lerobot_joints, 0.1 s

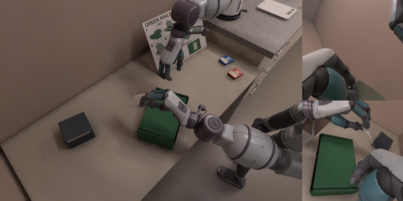R joints 84 9 -87 90 77 -65 3, 566 249 991, -11 -19 -98, 20 96 -21, 46, tips 22 25 153, 30 91 154, 6 91 154. L joints -8 7 24 121 101 -1 -90, 553 473 1023, 89 30 -36, -36 -5 -93, 0, tips 22 -52 152, 29 -69 154, 5 -67 154. Torso joints 554. Base. Camera 284 819 1628, 34 -48 -81, -81 -59 0
{"right_j1.pos": 84.3, "right_j2.pos": 9.1, "right_j3.pos": -86.9, "right_j4.pos": 89.5, "right_j5.pos": 76.8, "right_j6.pos": -65.3, "right_j7.pos": 2.8, "right_grip.pos": 39, "right_thumb_x.pos": 21.7, "right_thumb_y.pos": 24.8, "right_thumb_z.pos": 153.3, "right_index_x.pos": 29.9, "right_index_y.pos": 91.3, "right_index_z.pos": 154.5, "right_middle_x.pos": 5.8, "right_middle_y.pos": 91.3, "right_middle_z.pos": 154.4, "left_j1.pos": -8.2, "left_j2.pos": 7.0, "left_j3.pos": 24.2, "left_j4.pos": 120.8, "left_j5.pos": 100.5, "left_j6.pos": -1.3, "left_j7.pos": -89.7, "left_grip.pos": 0, "left_thumb_x.pos": 21.5, "left_thumb_y.pos": -51.5, "left_thumb_z.pos": 152.4, "left_index_x.pos": 29.2, "left_index_y.pos": -69.1, "left_index_z.pos": 154.1, "left_middle_x.pos": 5.4, "left_middle_y.pos": -66.9, "left_middle_z.pos": 153.9, "t1.pos": 553.9, "forward.pos": 0.0, "left.pos": 0.0, "turn_left.pos": 0.0}

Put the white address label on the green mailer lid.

{"right_j1.pos": 84.2, "right_j2.pos": 9.3, "right_j3.pos": -86.9, "right_j4.pos": 89.5, "right_j5.pos": 76.8, "right_j6.pos": -65.2, "right_j7.pos": 2.7, "right_grip.pos": 39, "right_thumb_x.pos": 21.8, "right_thumb_y.pos": 24.5, "right_thumb_z.pos": 153.4, "right_index_x.pos": 29.5, "right_index_y.pos": 91.3, "right_index_z.pos": 154.7, "right_middle_x.pos": 5.8, "right_middle_y.pos": 91.5, "right_middle_z.pos": 154.4, "left_j1.pos": -13.0, "left_j2.pos": 15.4, "left_j3.pos": 15.7, "left_j4.pos": 123.9, "left_j5.pos": 108.8, "left_j6.pos": 13.4, "left_j7.pos": -96.1, "left_grip.pos": 0, "left_thumb_x.pos": 21.2, "left_thumb_y.pos": -58.8, "left_thumb_z.pos": 150.0, "left_index_x.pos": 29.1, "left_index_y.pos": -64.6, "left_index_z.pos": 152.7, "left_middle_x.pos": 6.4, "left_middle_y.pos": -62.8, "left_middle_z.pos": 152.9, "t1.pos": 554.3, "forward.pos": 0.0, "left.pos": 0.0, "turn_left.pos": 0.0}
